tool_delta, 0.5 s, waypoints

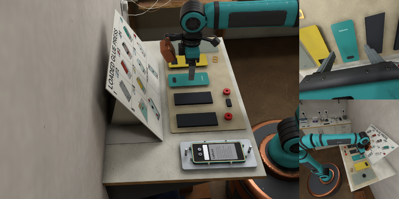R 114 758 871, 0 100 -1, 3 -1 -100, 85. Camera 832, -4 73 69, 100 5 0

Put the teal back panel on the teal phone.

R499492512501500500500
